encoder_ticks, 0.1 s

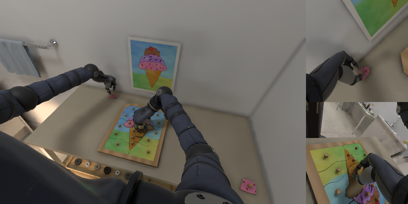R joints 44 11 -46 66 75 -91 -86, 495 -25 37, -2 2 -100, -54 84 2, 1, tips 15 36 124, 16 58 126, 6 44 65, -10 42 59, -22 41 53. L joints 55 25 -54 51 48 -47 11, 722 242 48, 0 0 -100, -98 17 0, 11, tips 15 -28 124, 15 -66 126, 6 -43 74, -10 -40 66, -21 -39 59. Torso joints 757. Base. Camera 62 -170 656, 71 16 -68, 25 -97 4
2544,2174,1524,2795,2900,1007,1066,1,15,36,124,16,58,126,6,44,65,-10,42,59,-22,41,53,2670,2338,1429,2632,2592,1511,2169,11,15,-28,124,15,-66,126,6,-43,74,-10,-40,66,-21,-39,59,757,0,0,2048

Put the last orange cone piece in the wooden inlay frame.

2542,2172,1522,2788,2898,1011,1060,0,16,43,122,17,51,124,6,44,65,-11,42,58,-21,40,53,2670,2338,1429,2632,2592,1511,2169,11,15,-28,124,15,-65,126,6,-43,75,-10,-40,66,-22,-39,59,757,0,0,2048
